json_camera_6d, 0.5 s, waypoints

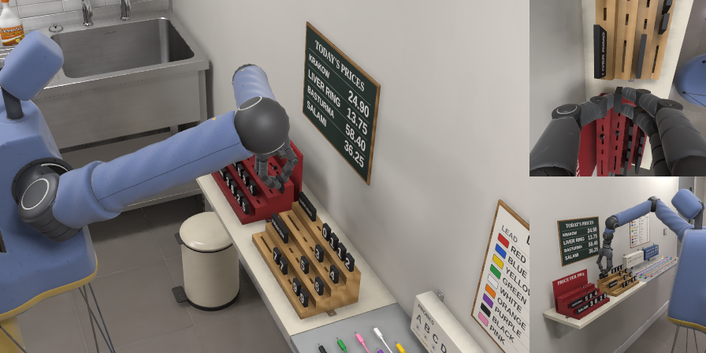R 44 6 2154, 20 75 63, -90 39 -19, 7, tips 0 -15 175, 15 15 177, -15 15 177. Base. Camera 1449, 1 -82 -58
{"arm": {"position": [0.044, 0.006, 2.154], "rotation": [0.387, 0.535, -0.751, -0.901, 0.392, -0.185], "gripper": 0.007, "thumb": [0.000, -0.015, 0.175], "index": [0.015, 0.015, 0.177], "middle": [-0.015, 0.015, 0.177]}, "base": [0.000, 0.000, 0.000]}

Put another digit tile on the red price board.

{"arm": {"position": [-0.019, 0.004, 2.245], "rotation": [0.385, 0.535, -0.752, -0.920, 0.288, -0.266], "gripper": 0.000, "thumb": [0.000, -0.004, 0.171], "index": [0.015, 0.005, 0.173], "middle": [-0.015, 0.005, 0.174]}, "base": [0.000, 0.000, 0.001]}
